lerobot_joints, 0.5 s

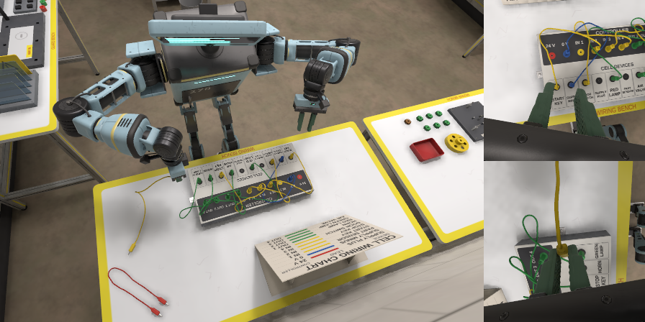R joints 139 47 -99 108 -80 91 -35, 499 -229 199, 8 -3 -100, -99 -8 -7, 12. L joints 139 65 -82 122 -85 87 -141, 474 266 282, 40 -15 -90, -35 -94 0, 28. Torso joints 378. Base. Camera 912 -181 1056, -42 20 -88, 31 95 7
{"right_j1.pos": 139.3, "right_j2.pos": 46.7, "right_j3.pos": -98.7, "right_j4.pos": 107.8, "right_j5.pos": -79.9, "right_j6.pos": 91.1, "right_j7.pos": -34.6, "right_grip.pos": 11, "left_j1.pos": 139.2, "left_j2.pos": 64.5, "left_j3.pos": -82.1, "left_j4.pos": 122.3, "left_j5.pos": -84.5, "left_j6.pos": 87.3, "left_j7.pos": -140.6, "left_grip.pos": 25, "t1.pos": 378.0, "forward.pos": 0.0, "left.pos": 0.0, "turn_left.pos": 0.0}

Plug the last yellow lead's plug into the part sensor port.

{"right_j1.pos": 139.8, "right_j2.pos": 40.0, "right_j3.pos": -99.1, "right_j4.pos": 110.4, "right_j5.pos": -82.4, "right_j6.pos": 92.4, "right_j7.pos": -45.0, "right_grip.pos": 0, "left_j1.pos": 139.1, "left_j2.pos": 64.6, "left_j3.pos": -82.1, "left_j4.pos": 122.3, "left_j5.pos": -84.5, "left_j6.pos": 87.3, "left_j7.pos": -140.6, "left_grip.pos": 25, "t1.pos": 378.1, "forward.pos": 0.0, "left.pos": 0.0, "turn_left.pos": 0.0}
